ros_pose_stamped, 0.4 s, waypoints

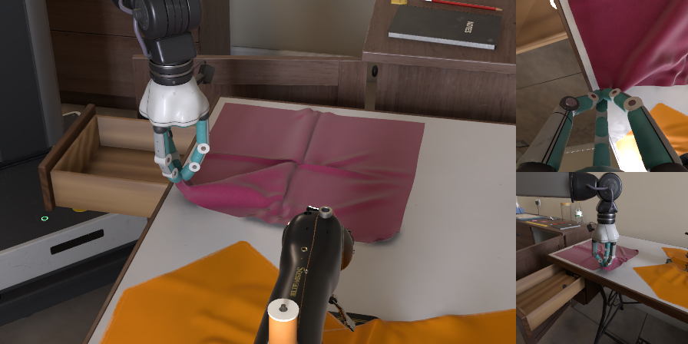R 975 -53 812, 1 0 -100, 100 0 1, 0, tips 0 -6 147, 7 4 149, -6 3 149. Camera 1883 -502 1458, -71 46 -54, 54 84 0
pose: {position: {x: 0.9750, y: -0.0527, z: 0.8117}, orientation: {x: 0.707, y: 0.708, z: 0.003, w: 0.003}}
gripper: {position: 0.0000}
thumb: {thumb_x: 0.0000, thumb_y: -0.0057, thumb_z: 0.1472}
index: {index_x: 0.0073, index_y: 0.0044, index_z: 0.1491}
middle: {middle_x: -0.0064, middle_y: 0.0034, middle_z: 0.1487}

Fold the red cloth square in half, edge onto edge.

pose: {position: {x: 0.9750, y: -0.0526, z: 0.7843}, orientation: {x: 0.707, y: 0.707, z: 0.003, w: 0.003}}
gripper: {position: 0.0002}
thumb: {thumb_x: 0.0000, thumb_y: 0.0015, thumb_z: 0.1433}
index: {index_x: -0.0051, index_y: -0.0027, index_z: 0.1423}
middle: {middle_x: 0.0046, middle_y: -0.0022, middle_z: 0.1419}
